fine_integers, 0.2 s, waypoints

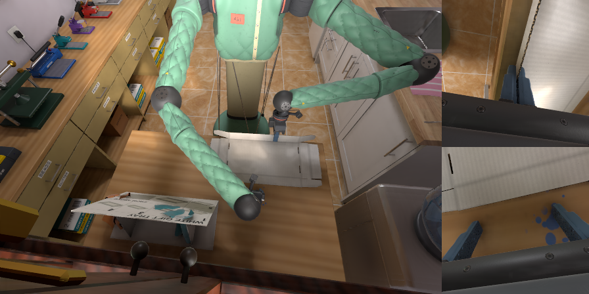R 836 50 20, -57 0 -82, 0 100 0, 110. L 567 178 37, 24 0 -97, 97 0 24, 1. Base. Camera 1145 20 868, -52 -10 -85, -11 99 -5
83634,5030,2019,-2,-25326,41,11000,56688,17833,3662,20899,20913,2561,106,0,0,0

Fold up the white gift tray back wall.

83648,5034,1955,-4,-25324,41,11000,57036,18492,3775,20188,20212,3680,39,12,-11,-1
